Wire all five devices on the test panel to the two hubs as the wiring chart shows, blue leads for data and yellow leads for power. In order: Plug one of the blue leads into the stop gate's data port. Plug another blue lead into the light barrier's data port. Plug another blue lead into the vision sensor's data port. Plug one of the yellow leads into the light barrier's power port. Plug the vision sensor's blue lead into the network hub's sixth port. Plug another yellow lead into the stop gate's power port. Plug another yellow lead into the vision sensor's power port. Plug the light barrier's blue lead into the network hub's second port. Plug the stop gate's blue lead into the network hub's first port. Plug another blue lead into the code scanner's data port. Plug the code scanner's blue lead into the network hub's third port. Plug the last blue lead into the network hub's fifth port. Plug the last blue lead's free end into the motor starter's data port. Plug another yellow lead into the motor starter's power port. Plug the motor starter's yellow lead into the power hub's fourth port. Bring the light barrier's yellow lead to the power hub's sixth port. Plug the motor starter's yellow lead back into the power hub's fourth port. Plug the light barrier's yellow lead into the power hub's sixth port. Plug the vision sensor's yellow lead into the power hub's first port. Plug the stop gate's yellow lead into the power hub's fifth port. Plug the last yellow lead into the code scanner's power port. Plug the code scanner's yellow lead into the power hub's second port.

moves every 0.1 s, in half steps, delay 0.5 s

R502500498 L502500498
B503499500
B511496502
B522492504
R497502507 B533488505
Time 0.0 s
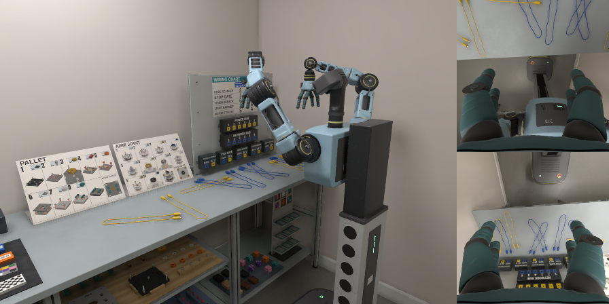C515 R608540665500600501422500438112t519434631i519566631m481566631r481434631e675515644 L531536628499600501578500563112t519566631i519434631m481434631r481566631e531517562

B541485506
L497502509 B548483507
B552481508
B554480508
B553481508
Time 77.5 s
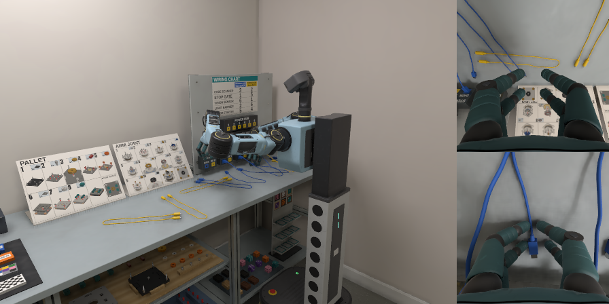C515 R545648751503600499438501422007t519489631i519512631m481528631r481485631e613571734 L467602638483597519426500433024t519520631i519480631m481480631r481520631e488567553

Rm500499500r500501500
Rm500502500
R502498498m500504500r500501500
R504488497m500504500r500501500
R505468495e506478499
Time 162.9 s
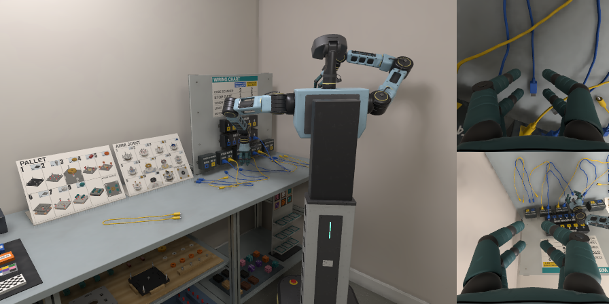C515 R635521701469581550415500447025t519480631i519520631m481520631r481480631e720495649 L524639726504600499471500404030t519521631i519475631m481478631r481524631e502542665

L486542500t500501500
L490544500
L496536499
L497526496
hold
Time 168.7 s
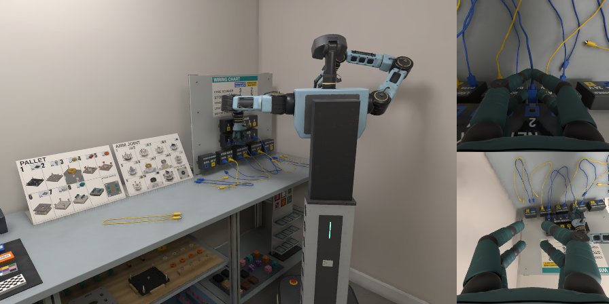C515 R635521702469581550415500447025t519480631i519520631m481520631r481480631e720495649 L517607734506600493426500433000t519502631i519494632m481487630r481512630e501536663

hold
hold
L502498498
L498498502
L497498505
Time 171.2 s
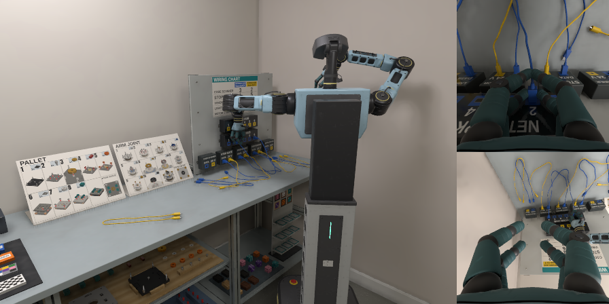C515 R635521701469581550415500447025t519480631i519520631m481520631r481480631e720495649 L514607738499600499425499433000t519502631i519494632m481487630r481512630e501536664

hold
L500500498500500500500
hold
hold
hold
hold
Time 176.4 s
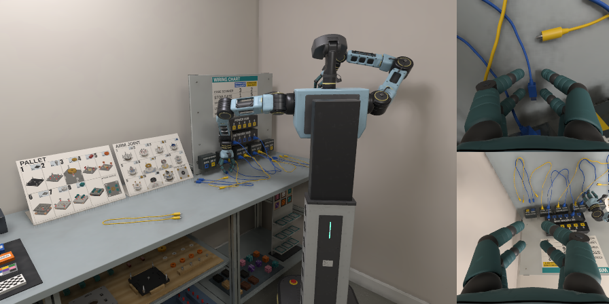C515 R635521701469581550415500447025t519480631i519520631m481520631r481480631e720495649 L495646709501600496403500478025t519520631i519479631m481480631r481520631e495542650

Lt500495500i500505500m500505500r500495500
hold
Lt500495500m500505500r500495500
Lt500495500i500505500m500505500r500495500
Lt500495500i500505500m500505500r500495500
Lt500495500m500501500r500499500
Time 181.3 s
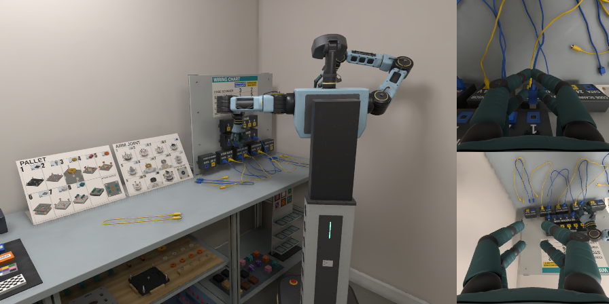C515 R635521701469581550415500447025t519480631i519520631m481520631r481480631e720495649 L513608721499600500427499432000t519502631i519493632m481488630r481513630e494536648

hold
hold
L500498498
hold
hold
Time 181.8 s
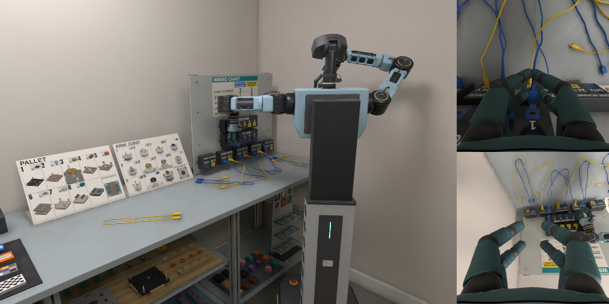C515 R635521701469581550415500447025t519480631i519520631m481520631r481480631e720495649 L509607724507600493426500433000t519502631i519493632m481488630r481513630e496536653

hold
hold
hold
hold
hold
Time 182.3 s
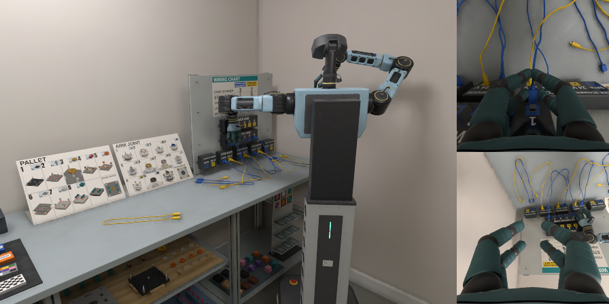C515 R635521701469581550415500447025t519480631i519520631m481520631r481480631e720495649 L508607726507599492426500433000t519502631i519493632m481488630r481513630e496536654

L498498502
L497500507
L495500509502500502500
L495500507505500503500
L493498505507500507500
L493498505509500509500
L493498505509500509500
L493498507509500509500
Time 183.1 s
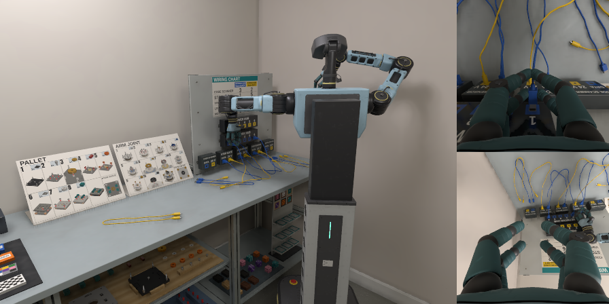C515 R635521701469581550415500447025t519480631i519520631m481520631r481480631e720495649 L508607726507599492426500433000t519502631i519493632m481488630r481513630e497537655

L493500507
L491498507
L489498510504500501500
L488498512
L488500512502500502500
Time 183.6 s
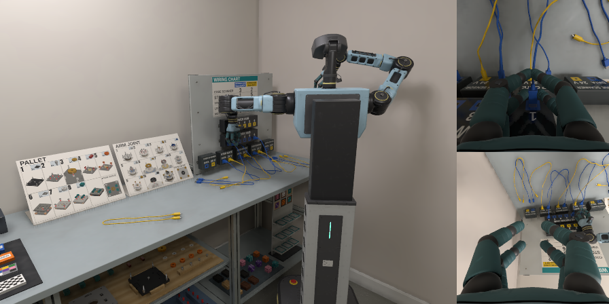C515 R635521701469581550415500447025t519480631i519520631m481520631r481480631e720495649 L506608728503600497426500433000t519502631i519493632m481488631r481513630e496537654

hold
hold
hold
hold
L498502500500500500500
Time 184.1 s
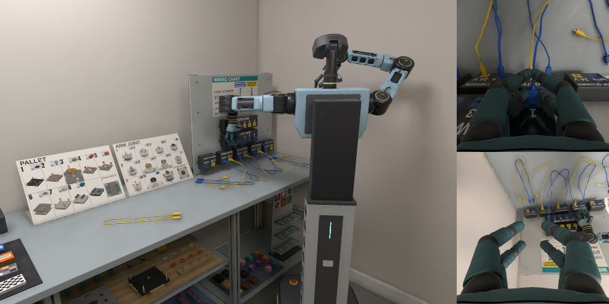C515 R635521701469581550415500447025t519480631i519520631m481520631r481480631e720495649 L505608729501600499426500433000t519502631i519493632m481488631r481513630e496537654

hold
hold
hold
L500500498
hold
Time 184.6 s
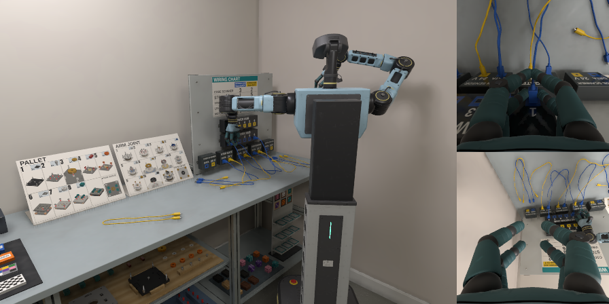C515 R635521701469581550415500447025t519480631i519520631m481520631r481480631e720495649 L505608730500600499426500433000t519502631i519493632m481488630r481513630e497537655

hold
hold
hold
L502498498
hold
hold
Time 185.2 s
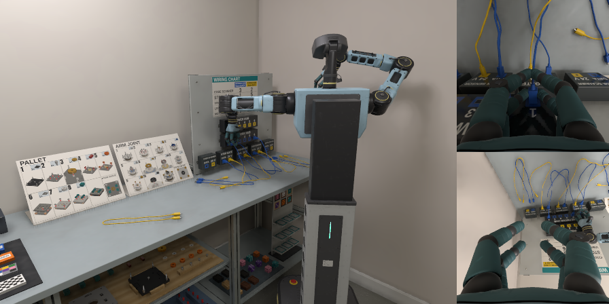C515 R635521701469581550415500447025t519480631i519520631m481520631r481480631e720495649 L505608729501600499426500433000t519502631i519493632m481488630r481513630e496537654

hold
L500498500t500474482i500539469m500537475r500464476
L495498505t500486490i500526482m500526486r500475486
L493496507502500502500t500506498i500502495m500505497r500494497
L493496507t500517500i500488499m500493500r500506501
Lt500518501i500487501m500492501r500507501
L496500503t500513501i500488501m500492500r500507500
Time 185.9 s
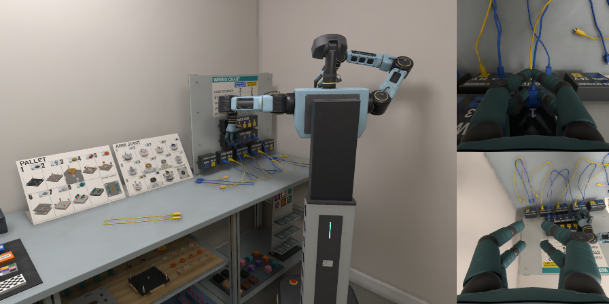C515 R635521701469581550415500447025t519480631i519520631m481520631r481480631e720495649 L505608729501600499426500433000t519502631i519493632m481488631r481513630e496537654

Lt500504500m500496500r500504500
Lm500499500r500501500
Li500499500
hold
L503492495
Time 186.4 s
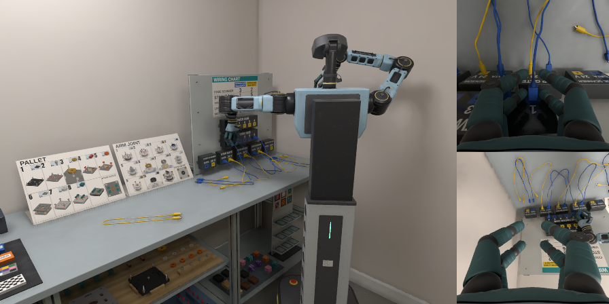C515 R635521701469581550415500447025t519480631i519520631m481520631r481480631e720495649 L504608731500600500426500433019t519519631i519484631m481482631r481518631e497537655

L507474491
L509454478500498500500
L504438459500494500500
L490444437500486498500
L461482419498478498500
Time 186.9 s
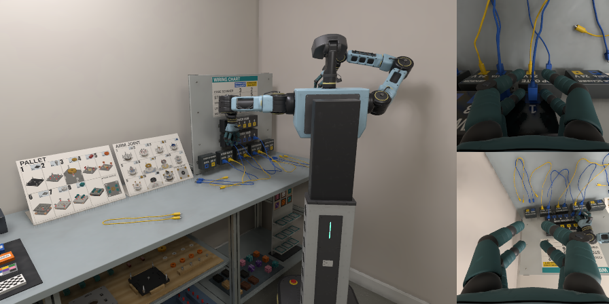C515 R635521701469581550415500447025t519480631i519520631m481520631r481480631e720495649 L504607731500600500426500433024t519521631i519480631m481479631r481520631e497537655

L433526409497472496500
L416562404495466497500
L410578405498464498500
L408582405498464498500
L406582406498466498500e495500444
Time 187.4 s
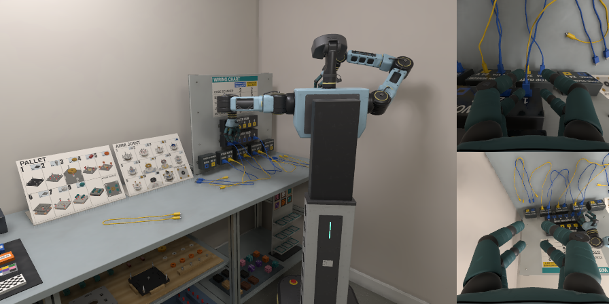C515 R635521701469581550415500447025t519480631i519520631m481520631r481480631e720495649 L503598724500600501429501430024t519521631i519480631m481479631r481520631e494535648

Re498504502 L406582404500466498500e501502453
L408580405500466500500e498502464
Re499500504 L415576412500470500500e500504476
L425572423500474500500
L439568437500478500500
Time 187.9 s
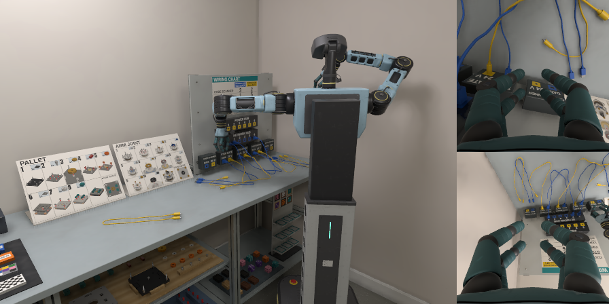C515 R634521701469581550415500447025t519480631i519520631m481520631r481480631e720495649 L485612705502600499448500415024t519521631i519480631m481479631r481520631e491535632

L456564452500484500500
L471558468500490500500
L483546480500494502500
L492528489
hold
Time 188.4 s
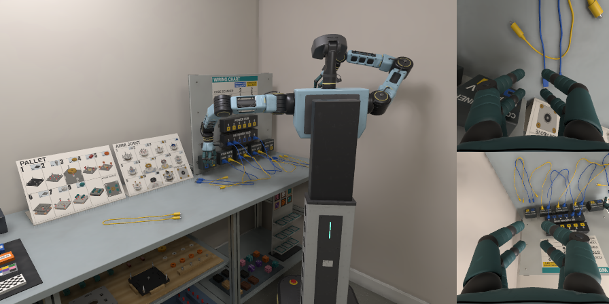C515 R635521701469581550415500447025t519480631i519520631m481520631r481480631e720495649 L467629687504600499468501405024t519521631i519480631m481479631r481520631e491535625

hold
hold
hold
L497516496500502498500
L491532495498504498500
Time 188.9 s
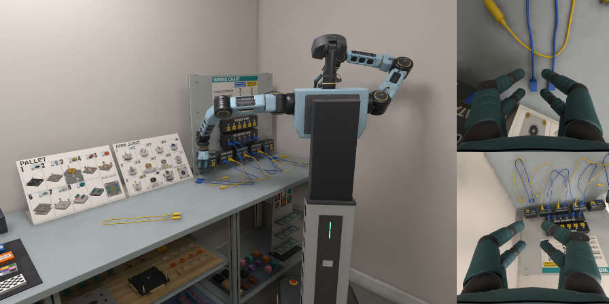C515 R635521701469581550415500447025t519480631i519520631m481520631r481480631e720495649 L462639682504600499474500403024t519521631i519480631m481479631r481520631e491537629

L489544498498506498500
L491546497
L496538499
L500526498
L502514498
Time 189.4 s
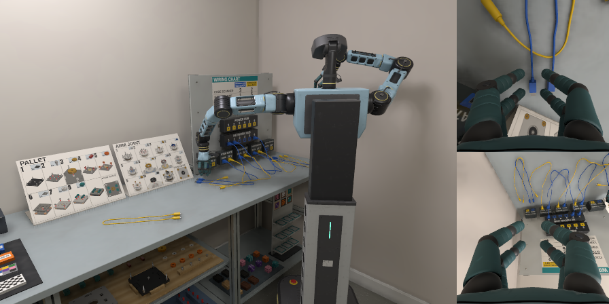C515 R635521701469581550415500447025t519480631i519520631m481520631r481480631e720495649 L461641681505600499474500403024t519521631i519480631m481479631r481520631e491537629

hold
hold
hold
hold
Lt500496500i500505500m500504500r500495500
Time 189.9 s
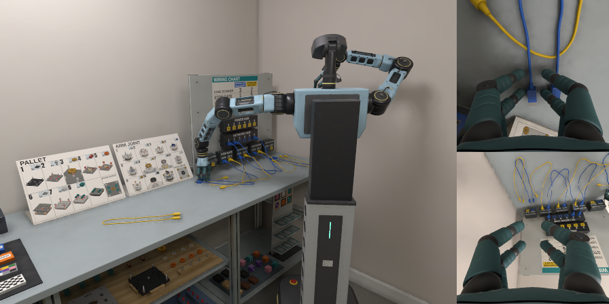C515 R635521701469581550415500447025t519480631i519520631m481520631r481480631e720495649 L460649681505600498472500404024t519521631i519480631m481479631r481520631e492540639

hold
Lt500496500m500504500
Lt500496500i500505500m500504500r500495500
Lt500496500i500505500m500504500
Lt500496500m500504500r500495500
L502500498t500496500i500505500m500502500r500495500
Lt500496500i500505500m500499500r500501500
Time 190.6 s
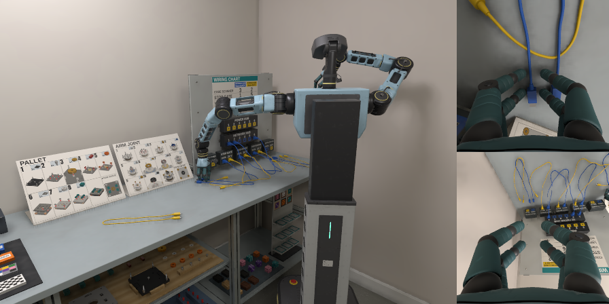C515 R635521701469581550415500447025t519480631i519520631m481520631r481480631e720495649 L460650681505600498472500404018t519518631i519483631m481481631r481518631e492540639

Lt500496500i500505500r500501500
Lt500496500i500505500
Lt500496500i500505500
Lt500495500i500506499
Lt500494499i500507499
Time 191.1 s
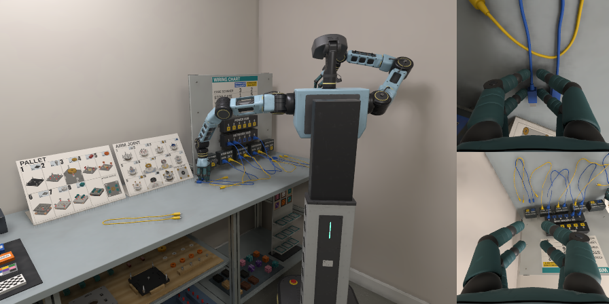C515 R635521701469581550415500447025t519480631i519520631m481520631r481480631e720495649 L460650681505600498472500404007t519512631i519489631m481484631r481514631e492540639

Lt500497499i500503499r500499500
Lt500487494i500519490m500516494r500483493
Lt500478487i500533478m500531484r500469483
Lt500471480i500541467m500539474r500462473
hold
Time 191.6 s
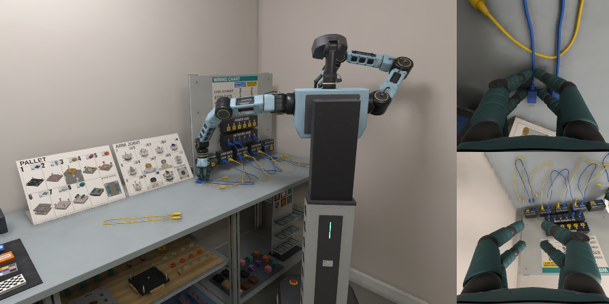C515 R635521701469581550415500447025t519480631i519520631m481520631r481480631e720495649 L460650681505600498472500404000t519508632i519493632m481484631r481514631e492540639

Lm500537475
Lt500474483
hold
hold
hold
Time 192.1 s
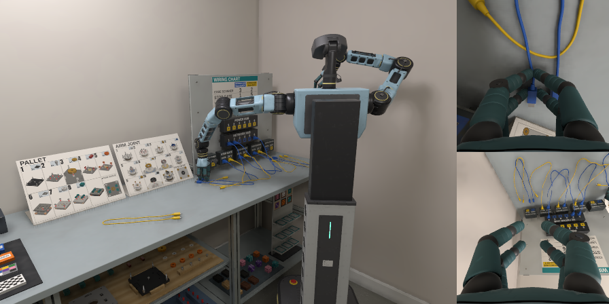C515 R635521701469581550415500447025t519480631i519520631m481520631r481480631e720495649 L460650681505600498472500404000t519506631i519494632m481486630r481512631e492540640

L504480497
L506462497503502504500
L510442496504508514500
L514436496508512525500
Re498500502 L520446497514518538500e500462423
L526458498519524546500e503462433
L537454502518532538500
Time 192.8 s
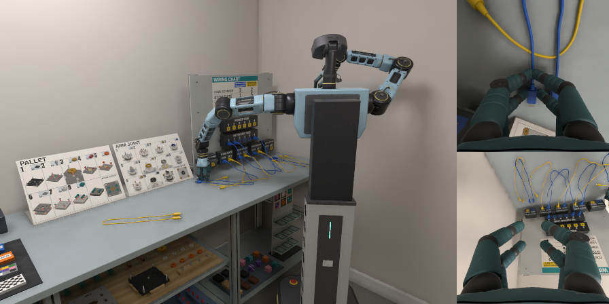C515 R635521701469581550415500447025t519480631i519520631m481520631r481480631e720495649 L460649681505600498472500404000t519504630i519495632m481486630r481512630e492540639

L543442505514536522500
L543434505499532496500
L543436505484528474500
L550458508479532467500
L555488514479536469500
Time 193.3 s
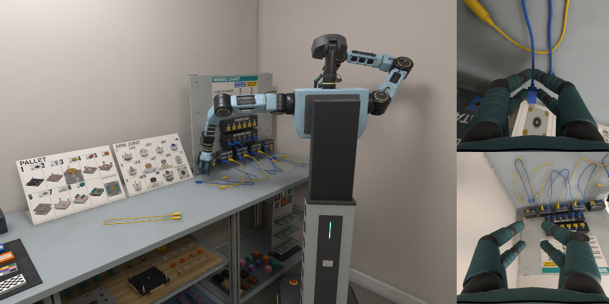C515 R635521701469581550415500447025t519480631i519520631m481520631r481480631e720495649 L462639681486599505463499407000t519504630i519495632m481486630r481512630e492534623

L551520518484536478500
L540540520490532485500
L521546519495522493500
L507540517497514496500
L502526510
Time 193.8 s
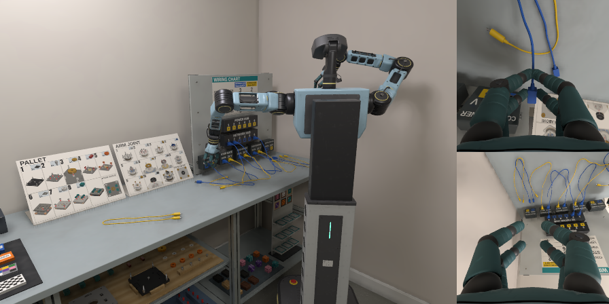C515 R635521701469581550415500447025t519480631i519520631m481520631r481480631e720495649 L471627682489599507443499418000t519504630i519495632m481486630r481512630e493529616

hold
hold
hold
L502498498
hold
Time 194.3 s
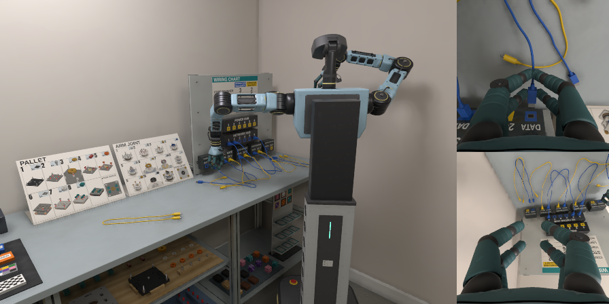C515 R635521701469581550415500447025t519480631i519520631m481520631r481480631e720495649 L478635687500600500427500432000t519504630i519495632m481486630r481512630e491533626

L495498505498498498500
L486496514495496495500
L477492524493494493500
L474492528493494493500
L474492528493496495500
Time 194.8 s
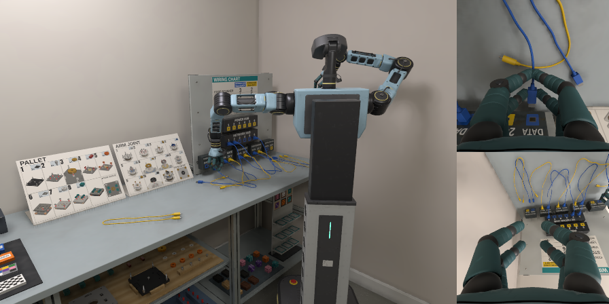C515 R635521701469581550415500447025t519480631i519520631m481520631r481480631e720495649 L478636687500600500426500432000t519504630i519495632m481486630r481512630e491533627

L481494523
L488496516
hold
L498498500
L500498498
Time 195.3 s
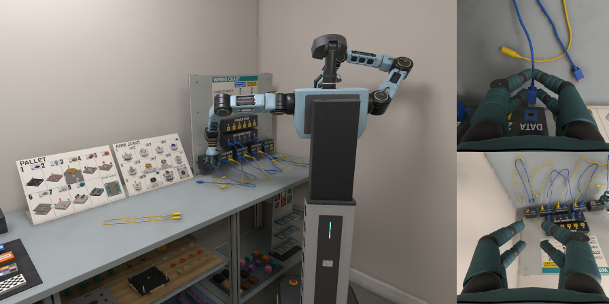C515 R635521701469581550415500447025t519480631i519520631m481520631r481480631e720495649 L474635691504600496429500430000t519504630i519495632m481486630r481512630e491535631

hold
hold
hold
L498498500
L494496501
L504498497
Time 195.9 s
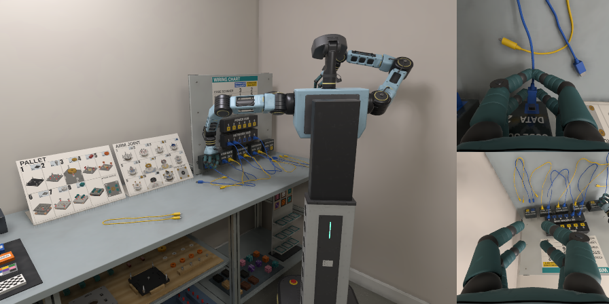C515 R635521701469581550415500447025t519480631i519520631m481520631r481480631e720495649 L472635694505600495429500430000t519504630i519495632m481486630r481512630e492536636

hold
hold
hold
hold
L515498481502500502500
L527500467503502504500
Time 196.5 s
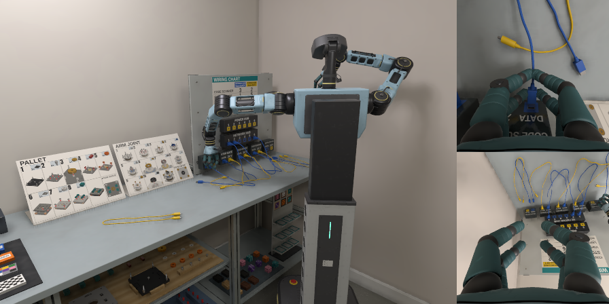C515 R635521701469581550415500447025t519480631i519520631m481520631r481480631e720495649 L472635694505600495429500430000t519504630i519495632m481486630r481512630e492536636

L534500456507504507500
L530502459509506509500
L522502472509506507500
L512500486
hold
hold
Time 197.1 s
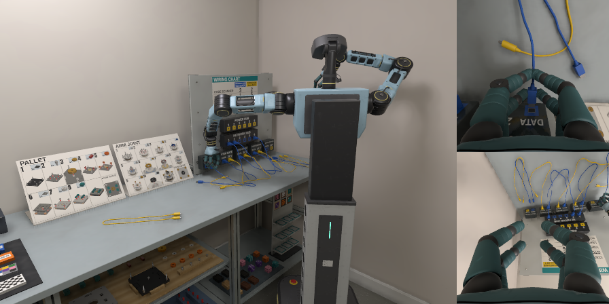C515 R634521702469581550415500447025t519480631i519520631m481520631r481480631e720495649 L474635692504600495429500430000t519504630i519495632m481486630r481512630e492535633

hold
hold
hold
L493496509495498497500
L502498498500500500500
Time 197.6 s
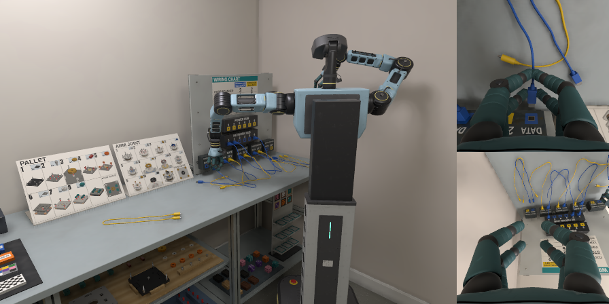C515 R635521701469581550415500447025t519480631i519520631m481520631r481480631e720495649 L477636687500600500427500432000t519504630i519495632m481486630r481512630e491533627

hold
hold
hold
hold
hold
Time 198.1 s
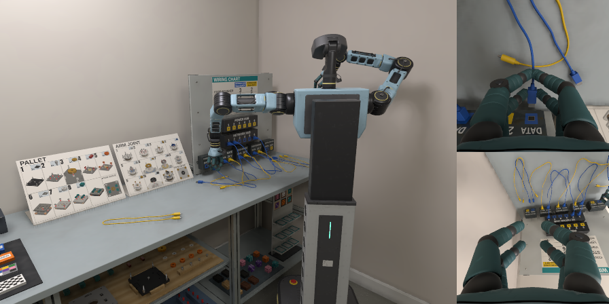C515 R635521701469581550415500447025t519480631i519520631m481520631r481480631e720495649 L477636687500600500427500432000t519504630i519495632m481486630r481512630e491533627

L504498499
L504500499
hold
L504498497
hold
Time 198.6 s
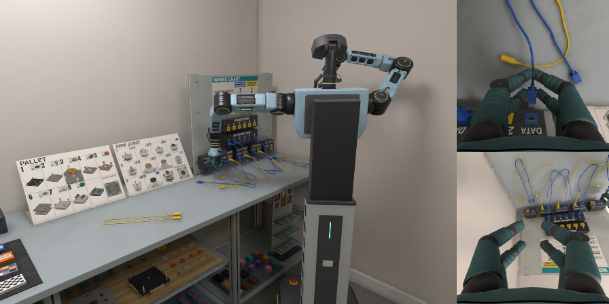C515 R635521701469581550415500447025t519480631i519520631m481520631r481480631e720495649 L477636687500600500427500432000t519504630i519495632m481486630r481512630e491533627

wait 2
L493496509497498496500
L485494519493496493500
L476494528491494491500
L474494530493496493500
L478494528495496497500
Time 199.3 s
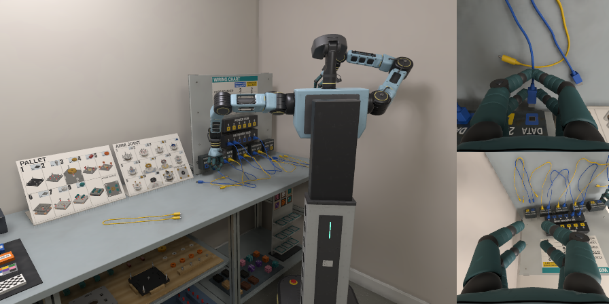C515 R635521701469581550415500447025t519480631i519520631m481520631r481480631e720495649 L478636687500600500427500432000t519504630i519495632m481486630r481512630e491533627

L483496519498498498500
L491496509
hold
L500498500
hold
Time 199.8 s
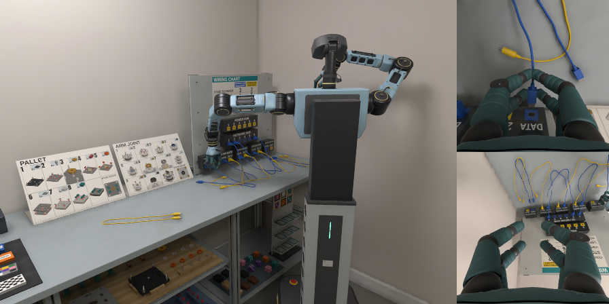C515 R635521701469581550415500447025t519480631i519520631m481520631r481480631e720495649 L474635691504600496428500430000t519504630i519495632m481486630r481512630e492535633

hold
L502498498
hold
L500496498
L496496501
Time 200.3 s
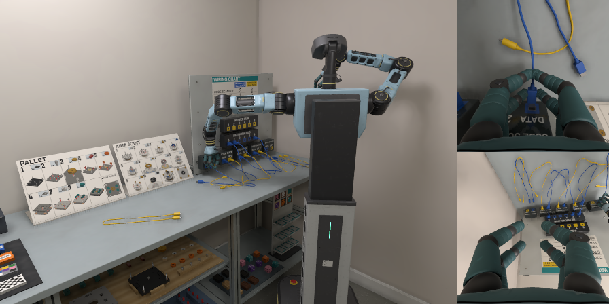C515 R635521701469581550415500447025t519480631i519520631m481520631r481480631e720495649 L472635694505600495429500430000t519504630i519495632m481486630r481512630e492536636

L492496503
L493498507
L493498507
L493498507
L493498507502500502500
L493496509
L491498509
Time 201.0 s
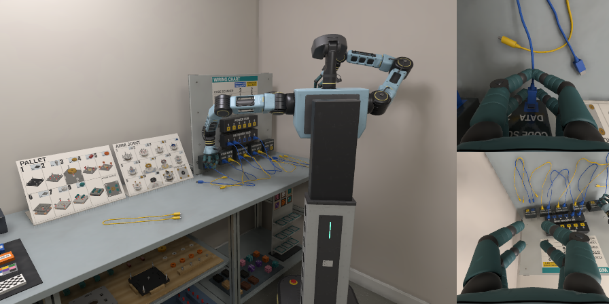C515 R635521701469581550415500447025t519480631i519520631m481520631r481480631e720495649 L471635694505600495429500430000t519504630i519495632m481486630r481512630e492536636

L490496512
L490498512
L488498512
L486500512
hold
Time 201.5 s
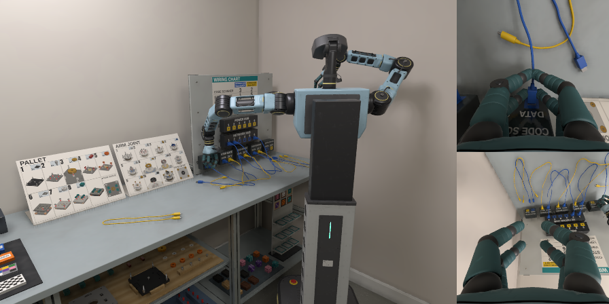C515 R635521701469581550415500447025t519480631i519520631m481520631r481480631e720495649 L470635696505600495429500430000t519504630i519495632m481486630r481512630e492537638

hold
hold
hold
hold
L498502500500500500500
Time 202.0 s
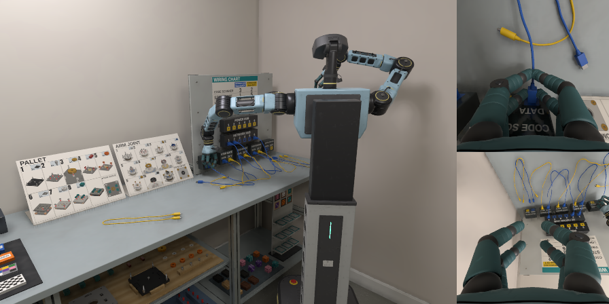C515 R635521701469581550415500447025t519480631i519520631m481520631r481480631e720495649 L469635697505600495429500430000t519504630i519495632m481486630r481512630e493538640

hold
hold
hold
L500500498500500500500
hold
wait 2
